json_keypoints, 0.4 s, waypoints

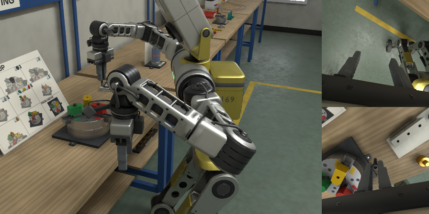R 398 -274 176, 0 0 -100, -63 -78 0, 12. L 260 420 222, 0 0 -100, -13 -99 0, 62. Base. Camera 210 1190 725, -4 -90 -43, -100 4 2
{"right": {"points": [398.4, -273.6, 295.9, 408.2, -261.7, 175.9, 388.3, -286.2, 176.0]}, "left": {"points": [259.6, 419.5, 341.6, 254.4, 379.2, 221.6, 265.3, 460.0, 221.7]}, "base": [0.0, 0.0, 0.000]}

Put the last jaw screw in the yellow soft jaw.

{"right": {"points": [421.5, -221.0, 314.0, 422.1, -211.2, 194.0, 420.8, -231.2, 194.0]}, "left": {"points": [259.5, 419.5, 341.6, 254.3, 379.2, 221.6, 265.3, 460.0, 221.7]}, "base": [-0.1, 0.0, 0.000]}
